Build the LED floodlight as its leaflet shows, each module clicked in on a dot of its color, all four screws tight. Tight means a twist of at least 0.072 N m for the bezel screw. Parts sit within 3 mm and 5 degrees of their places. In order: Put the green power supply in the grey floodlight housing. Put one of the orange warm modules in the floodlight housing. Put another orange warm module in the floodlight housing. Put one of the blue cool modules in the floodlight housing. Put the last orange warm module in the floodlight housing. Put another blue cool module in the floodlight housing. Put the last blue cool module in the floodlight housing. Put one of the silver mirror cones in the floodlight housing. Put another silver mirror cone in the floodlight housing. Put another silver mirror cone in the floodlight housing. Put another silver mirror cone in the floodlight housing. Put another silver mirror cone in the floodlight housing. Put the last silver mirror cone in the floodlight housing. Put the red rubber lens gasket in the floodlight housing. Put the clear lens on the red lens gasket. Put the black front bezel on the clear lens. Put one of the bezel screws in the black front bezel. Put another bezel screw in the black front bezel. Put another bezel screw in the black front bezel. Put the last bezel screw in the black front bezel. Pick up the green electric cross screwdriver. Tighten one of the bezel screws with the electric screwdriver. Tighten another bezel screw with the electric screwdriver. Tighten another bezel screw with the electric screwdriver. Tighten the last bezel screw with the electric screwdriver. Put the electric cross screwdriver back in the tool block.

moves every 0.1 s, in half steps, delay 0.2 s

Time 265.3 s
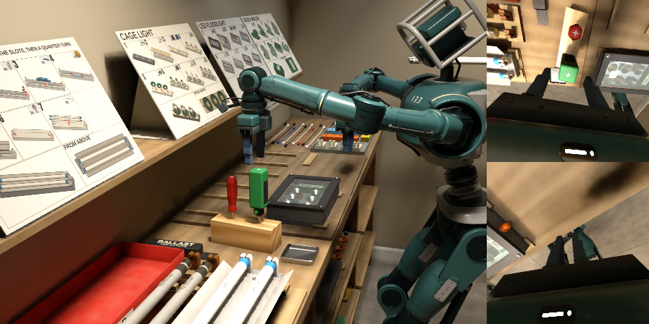C517 R595639732500600500564500577017e632584798 L506606607500600500546500589064e573572579

hold
hold
hold
hold
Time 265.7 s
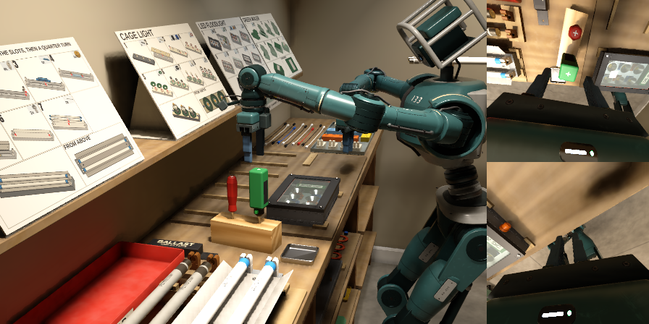C517 R595639732500600500564500577017e632584798 L506606607500600500546500589064e573571580

hold
hold
hold
hold
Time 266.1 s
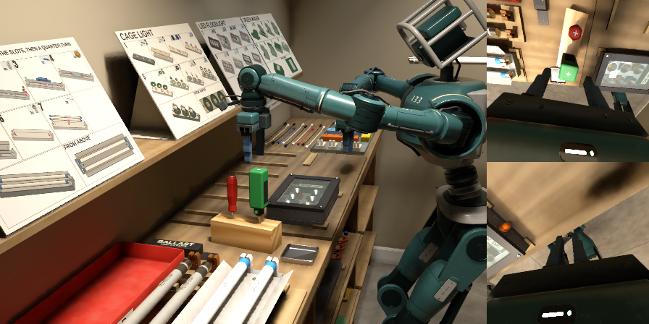C517 R595639732500600500564500577017e632584798 L506606607500600500546500589064e573571580

hold
hold
hold
hold
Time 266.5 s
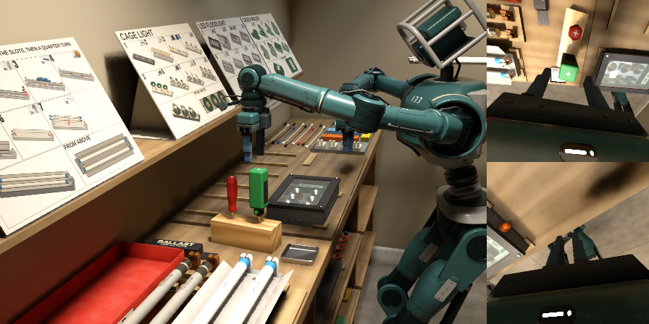C517 R595639732500600500564500577017e632584798 L506606607500600500546500589064e573571580

done
